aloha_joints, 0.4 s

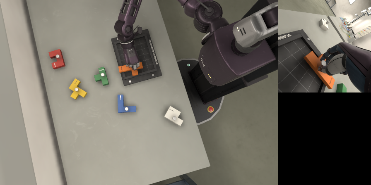R joints 79 77 -106 119 116 -38 -75, 364 -194 57, 15 11 -98, -1 99 11, 10, tips 13 31 105, 19 54 105, 4 52 103, -7 27 57, -16 28 52. Torso joints 640. Base. Camera 465 109 1130, -7 -15 -99, -91 40 0
[1.385, 1.349, -1.844, 2.073, 2.028, -0.669, -1.306, 0.12, 0.013, 0.031, 0.105, 0.019, 0.054, 0.105, 0.004, 0.052, 0.103, -0.007, 0.027, 0.057, -0.016, 0.028, 0.052, 0.640, 0.000, 0.000, 0.000]

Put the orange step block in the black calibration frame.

[1.505, 1.349, -1.824, 2.107, 2.001, -0.811, -1.137, 0.00, 0.014, 0.049, 0.098, 0.018, 0.046, 0.102, 0.004, 0.045, 0.101, -0.007, 0.027, 0.057, -0.016, 0.028, 0.052, 0.640, 0.000, 0.000, 0.000]
